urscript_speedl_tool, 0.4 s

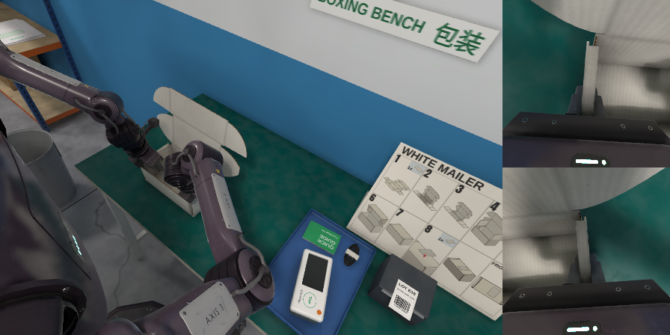R -80 691 496, 23 93 30, 80 0 -60, 12. L -253 701 622, 22 93 30, 80 0 -60, 12. Base. Camera 732, 7 74 67, 100 -9 0

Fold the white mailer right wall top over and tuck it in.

speedl(in_tool([-0.007, 0.001, 0.019, 0.00, 0.00, 0.00]), a=5) # right
rq_move(229) # right
speedl(in_tool([0.001, -0.001, 0.001, 0.00, 0.00, 0.00]), a=5) # left
rq_move(248) # left
set_base([0.000, 0.000, 0.000])
